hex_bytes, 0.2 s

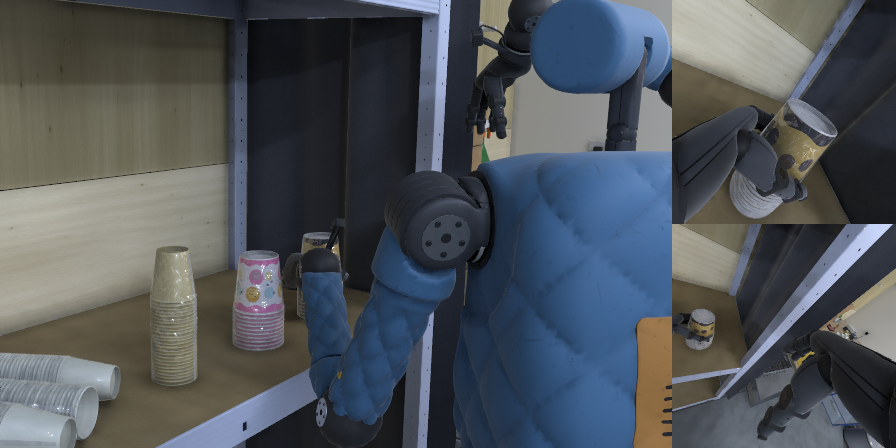R 272 92 1376, 0 100 0, -20 0 98, 96, tips 17 -13 122, 29 106 123, 6 107 125, -18 107 121. L -17 396 1492, 47 39 79, 87 -3 -49, 78, tips 18 0 124, 28 -93 125, 6 -96 125, -17 -98 121. Camera 481, 1 19 98, 100 -3 0

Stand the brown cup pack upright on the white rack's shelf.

7FE8048028008008000008008008008008008008008008008008008008008008008008008002CC7FF8C37FF8007A07F98007A68008067CD7FE
